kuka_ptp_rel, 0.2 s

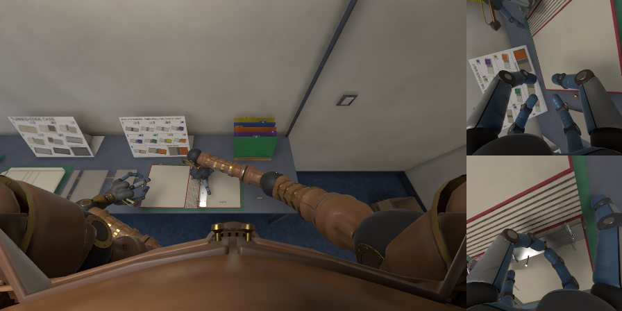R joints -8 31 -65 69 28 -84 134, 499 200 22, 0 0 -100, 38 -93 0, 6, tips 0 -12 163, 121 0 174, 0 13 163, -122 0 174. L joints 36 -11 28 113 51 -96 -33, 406 509 165, 65 -30 -70, -75 -44 -50, 50, tips 0 35 179, 35 0 179, 0 -35 179, -35 0 179. Torso joints 641. Base. Head 0 60. Camera 101 3 1011, 49 0 -87, 0 -100 0

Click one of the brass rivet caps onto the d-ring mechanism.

R: PTP_REL {A1 -0.40, A2 0.16, A3 0.18, A4 -0.76, A5 0.13, A6 0.50, A7 -0.13}
R: GRIP(0.0)
L: GRIP(50.2)
